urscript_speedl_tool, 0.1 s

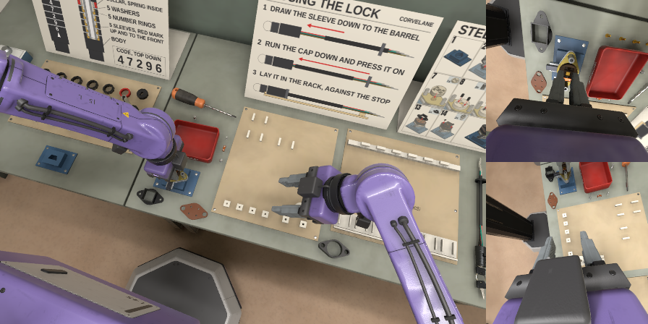R 81 610 163, -62 77 18, 27 0 96, 51. L -173 713 254, 0 100 0, 28 0 96, 15. Base. Camera 787, 0 93 36, 100 0 0

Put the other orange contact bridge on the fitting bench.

speedl(in_tool([0.000, 0.000, 0.000, 0.00, 0.00, 0.00]), a=5) # right
rq_move(117) # right
speedl(in_tool([-0.011, 0.017, -0.100, 0.00, 0.00, 0.00]), a=5) # left
rq_move(255) # left
set_base([0.000, 0.000, 0.00])
